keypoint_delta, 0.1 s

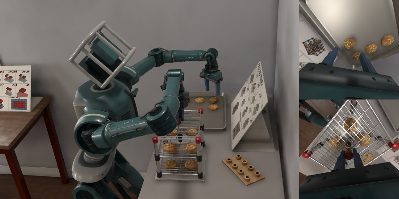R 25 900 1408, 0 100 1, 66 -1 75, 23. L 226 1012 1843, 0 100 0, -59 0 81, 68. Base. Camera 1127, -5 49 87, 99 11 0

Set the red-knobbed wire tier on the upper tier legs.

R500500500489500487511500513 L500500500500500500500500500 B500500500
